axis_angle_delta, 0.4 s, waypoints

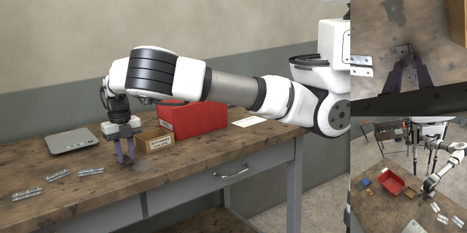R 771 -119 22, 0 0 -100, -71 -70 0, 26. Camera 342 683 413, 29 -91 -29, -96 -28 -9

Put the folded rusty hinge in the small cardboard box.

position: -0.4 -1.3 5.2; rotation: 0.00 0.00 1.00 24.4; gripper: 2.3
